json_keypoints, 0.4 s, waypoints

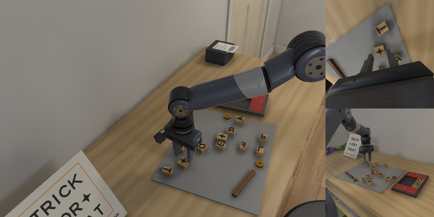R 555 409 854, 0 0 -100, 99 13 0, 39. Camera 138 851 1553, 58 -52 -63, -71 -70 -7
{"arm": {"points": [555.4, 409.7, 974.0, 526.0, 405.6, 854.0, 584.7, 413.2, 854.0]}}

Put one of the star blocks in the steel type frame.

{"arm": {"points": [556.1, 407.0, 952.1, 526.7, 402.2, 832.2, 585.2, 410.9, 832.1]}}
